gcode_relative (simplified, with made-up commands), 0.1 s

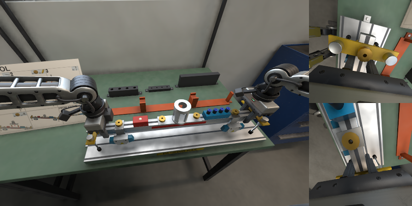R 388 -431 94, 0 0 -100, 100 -1 0, 30. L 390 147 94, 0 0 -100, 100 -1 0, 30. Base. Head -7 46. Camera 122 -10 506, 69 -8 -72, -12 -99 0

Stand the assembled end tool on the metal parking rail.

T1 G91 G1 X0.0 Y0.0 Z-2.1 A0.0 B0.0 C0.0 S0.2
T2 G91 G1 X0.0 Y0.0 Z-2.1 A0.0 B0.0 C0.0 S19.8
